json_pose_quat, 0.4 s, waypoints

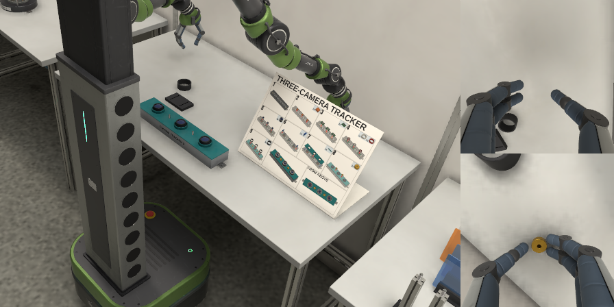R 624 -373 22, 0 0 -100, -87 50 0, 28, tips 0 -23 145, 12 23 146, -12 22 146. L 515 314 103, 0 0 -100, 93 -36 0, 43, tips 0 31 145, 12 -30 146, -12 -30 147. Base. Camera -795 -1145 1123, 58 52 -63, 71 -70 8
{"right": {"position": [0.624, -0.373, 0.022], "rotation": [0.001, 0.501, -0.865, 0.000], "gripper": 0.028, "thumb": [0.000, -0.023, 0.145], "index": [0.012, 0.023, 0.146], "middle": [-0.012, 0.022, 0.146]}, "left": {"position": [0.515, 0.314, 0.103], "rotation": [0.001, 0.826, 0.564, 0.000], "gripper": 0.043, "thumb": [0.000, 0.031, 0.145], "index": [0.012, -0.030, 0.146], "middle": [-0.012, -0.030, 0.147]}, "base": [0.000, 0.000, 0.000]}

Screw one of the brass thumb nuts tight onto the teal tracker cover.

{"right": {"position": [0.622, -0.372, 0.014], "rotation": [0.000, 0.500, -0.866, 0.001], "gripper": 0.005, "thumb": [0.000, -0.017, 0.145], "index": [0.012, 0.017, 0.146], "middle": [-0.012, 0.014, 0.146]}, "left": {"position": [0.514, 0.314, 0.103], "rotation": [0.001, 0.828, 0.561, 0.000], "middle": [-0.012, -0.030, 0.146]}}
